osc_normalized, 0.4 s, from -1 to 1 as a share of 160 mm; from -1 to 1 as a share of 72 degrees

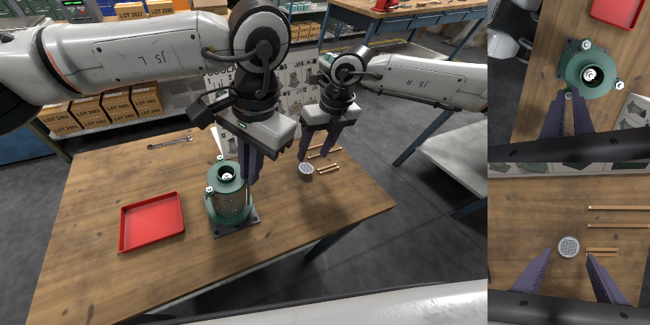R 495 -262 94, 1 0 -100, 9 -100 0, 64. L 377 -50 185, 0 1 -100, 77 64 0, 12. Base. Head -7 50. Camera 146 -9 512, 63 -8 -77, -12 -99 0

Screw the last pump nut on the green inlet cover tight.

[0.000, 0.000, 0.000, 0.000, 0.000, 0.000, 0.00, -0.003, -0.002, 0.000, -0.006, 0.002, -0.150, 0.88, 0.000, 0.000, 0.000, 0.000, 0.000]
